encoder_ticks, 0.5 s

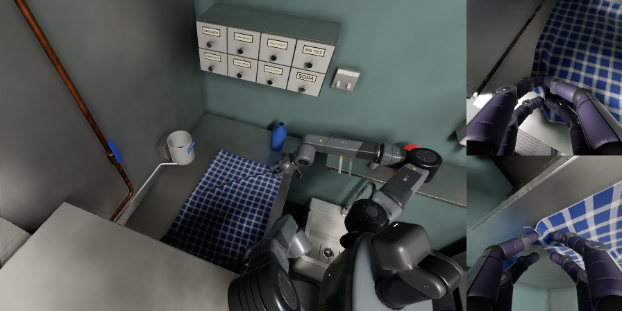R joints 84 127 -97 125 -109 54 124, 405 -579 28, 41 -23 -88, 50 87 0, 24, tips 22 -20 176, 22 23 175, -22 20 176, -22 -20 176. L joints 133 -11 -120 118 -90 70 52, 399 -57 39, 56 24 -79, 38 -92 -1, 0, tips 22 5 177, 22 -7 178, -22 -9 176, -22 10 177. Torso joints 642. Camera 364 235 1078, 22 -60 -77, -93 -36 1
3001,3490,949,3465,805,2664,3462,24,22,-20,176,22,23,175,-22,20,176,-22,-20,176,3558,1928,677,3385,1028,2845,2641,0,22,5,177,22,-7,178,-22,-9,176,-22,10,177,642

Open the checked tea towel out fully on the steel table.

3000,3489,947,3464,803,2663,3463,6,22,-10,176,22,14,176,-22,9,176,-22,-9,176,3558,1928,677,3384,1028,2845,2640,0,22,-21,162,22,32,154,-22,26,156,-22,-27,155,642
